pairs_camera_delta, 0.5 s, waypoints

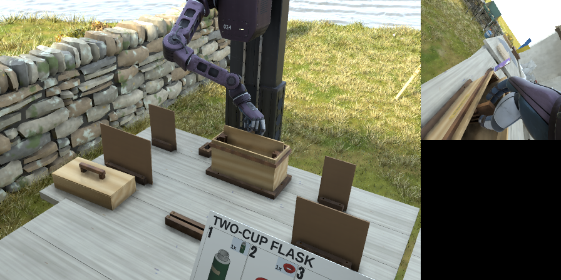R 154 -21 1521, -8 95 31, 82 24 -52, 31, tips 13 17 104, 20 61 105, 6 61 105, -9 34 54, -18 33 49. Base. Camera 893, 1 -87 -49

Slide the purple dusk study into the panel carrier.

position x=-12 y=-47 z=-24 rotation rx=+1.7 ry=+5.5 rz=+2.0 grip=-1 thumb thumb_x=+0 thumb_y=+0 thumb_z=+0 index index_x=+0 index_y=+0 index_z=+0 middle middle_x=+0 middle_y=+0 middle_z=+0 ring ring_x=+0 ring_y=+0 ring_z=+1 little little_x=+1 little_y=+0 little_z=+1 | base forward=+0 left=+0 turn_left=+0.0
